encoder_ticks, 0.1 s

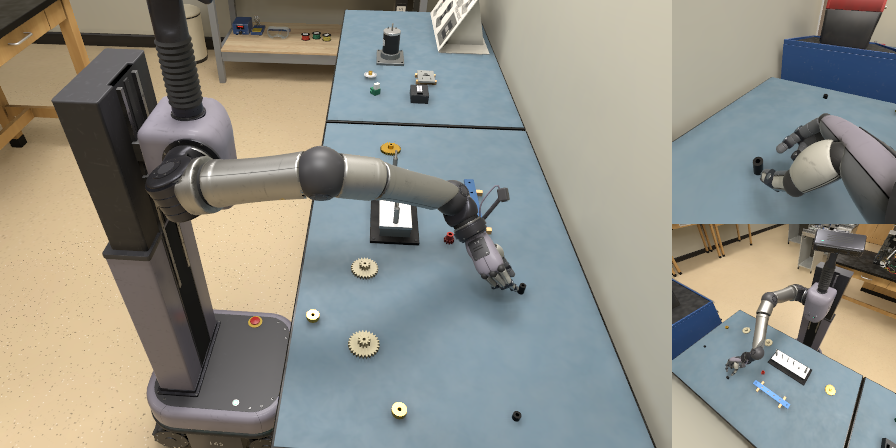R joints 111 11 35 62 76 63 -16, 713 -190 37, 68 -1 -73, -1 -100 1, 14, tips 12 20 105, 13 58 105, 5 37 63, -8 34 56. Torso joints 675. Base. Camera 414 -879 770, -5 75 -66, 100 8 0
3313,2172,2444,2751,2912,2770,1865,14,12,20,105,13,58,105,5,37,63,-8,34,56,675,0,0,2048

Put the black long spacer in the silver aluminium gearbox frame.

3267,2151,2448,2676,2917,2755,1841,14,12,21,104,13,58,106,5,37,63,-8,34,56,675,0,0,2048
